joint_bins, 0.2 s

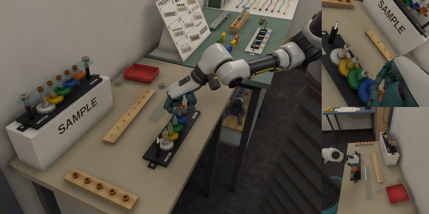R joints -22 27 115 5 -59 34, 345 -364 56, 0 0 -100, 95 -30 0, 2, tips 18 34 106, 18 57 107, 7 44 64, -10 42 57, -22 42 52. Torso joints 446. Base. Camera 605 302 608, -23 -77 -59, -96 28 0

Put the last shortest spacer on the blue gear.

128 128 128 128 128 128 1 128 127 129 128 130 130 128 128 128 128 128 128 128 128 128 128 128 128 128
